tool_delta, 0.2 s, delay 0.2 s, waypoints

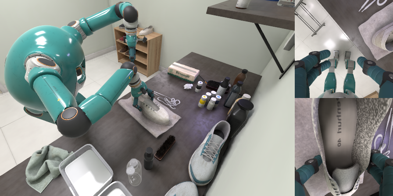R 5 546 542, 33 94 8, 65 -30 70, 66, tips 0 -48 145, 12 35 146, -12 34 146. L -78 399 753, -1 100 0, 8 0 -100, 50, tips 0 34 146, 12 -33 147, -12 -33 147. Camera 598, 2 68 73, 100 -2 0

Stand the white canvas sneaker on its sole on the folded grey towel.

R494509469500499501509t500495500i500509500m500509500 L500500500500500501501t500500500i500500500m500500499
